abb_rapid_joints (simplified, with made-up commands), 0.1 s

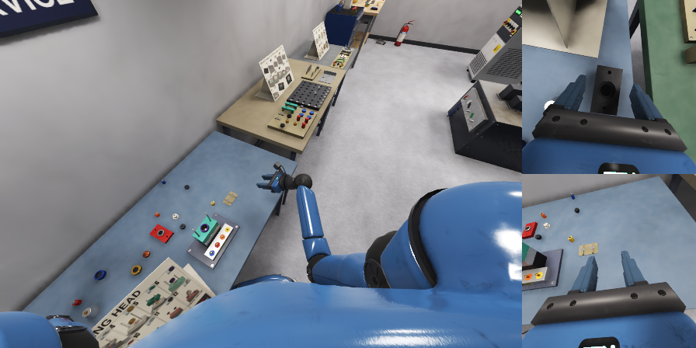R joints 10 2 98 49 -70 118, 570 -139 933, 56 63 -54, 74 -67 0, 44. L joints 75 37 47 -23 -111 -42, 122 682 874, -47 -34 -82, -58 81 0, 80. Torso joints 729. Base. Camera 101 -17 1647, 58 -14 -80, -24 -97 0
T_ROB_R: MoveAbsJ [9.7,2.2,98.3,49.2,-70.1,117.6], v10, fine, tool0;
T_ROB_R: g_MoveTo 44.3;
T_ROB_L: MoveAbsJ [74.9,37.2,46.8,-22.8,-111.0,-42.3], v10, fine, tool0;
T_ROB_L: g_MoveTo 80.0;
Set_torso [729.4];
Set_base [0.0,0.0,0.0];

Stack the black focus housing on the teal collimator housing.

T_ROB_L: MoveAbsJ [75.2,37.2,46.6,-22.7,-110.9,-42.0], v30, fine, tool0;
Set_base [0.0,-0.1,0.0];
